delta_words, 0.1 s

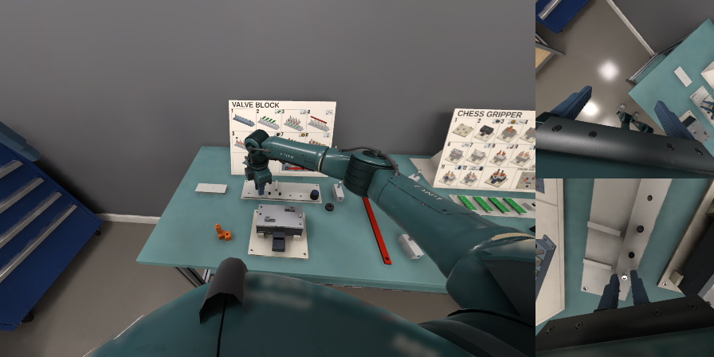R -31 505 447, -1 100 0, 43 0 -90, 20. L -460 185 217, -13 97 22, 87 0 50, 110. Base. Head -10 45. Camera 1394, 0 71 71, 100 0 0

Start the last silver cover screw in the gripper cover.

R down 6 tipaway 0 L right 0
